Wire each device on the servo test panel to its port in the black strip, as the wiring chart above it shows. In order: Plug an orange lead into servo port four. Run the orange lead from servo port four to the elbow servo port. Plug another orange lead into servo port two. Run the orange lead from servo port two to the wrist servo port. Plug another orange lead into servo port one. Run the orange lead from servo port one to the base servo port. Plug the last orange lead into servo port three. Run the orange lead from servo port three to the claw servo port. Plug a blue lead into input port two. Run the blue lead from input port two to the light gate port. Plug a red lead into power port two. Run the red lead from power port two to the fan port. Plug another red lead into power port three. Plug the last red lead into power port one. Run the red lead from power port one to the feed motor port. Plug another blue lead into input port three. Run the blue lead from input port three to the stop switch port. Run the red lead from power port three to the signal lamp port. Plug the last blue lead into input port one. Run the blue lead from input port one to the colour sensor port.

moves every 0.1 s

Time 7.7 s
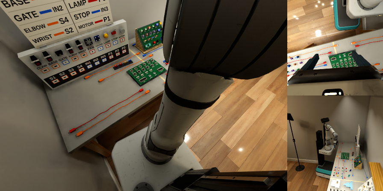C555 R538592368500600499411499453110e516511281 E473556

R500521500e500522500
R500522500e500522500
R500522500e500522500
R500522500e500522500
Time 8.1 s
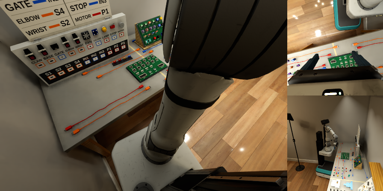C555 R538592368500600499411499453110e516511281 E473556

R500521500e500522500
R500521500e500522500
R500520500e500522499
R500517500e500522499
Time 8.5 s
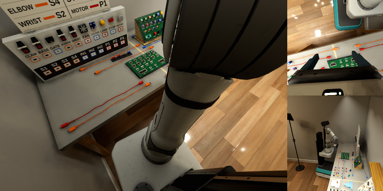C555 R538592368500600499411499453110e516511281 E473556

R500512500e500518499
R500507500e500510499
hold
hold
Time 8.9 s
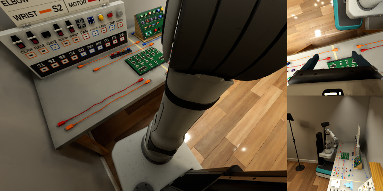C555 R538590368500600500411499453110e515511280 E473556

hold
B500500497
B501500491
B502500482
B502500470
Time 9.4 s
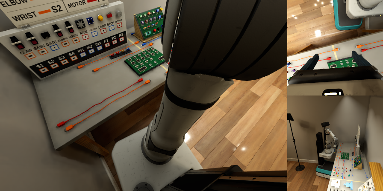C555 R538590368500600500411499453110e516512280 E473556

B503500459
R501500499 B504500447
B505500437
B505500426
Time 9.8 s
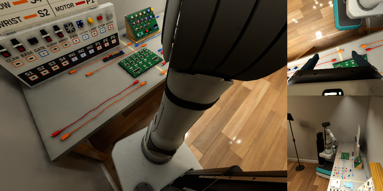C555 R538590368500600499411499453110e516512280 E473556

B506499416
R501501501 B506500406
B506499399
B508498392
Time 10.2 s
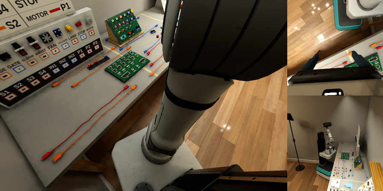C555 R538590368500600500411499453110e515511281 E473556

B507499385
R500499499500501500500 B508498380
B509497378
R501501501 B508498374
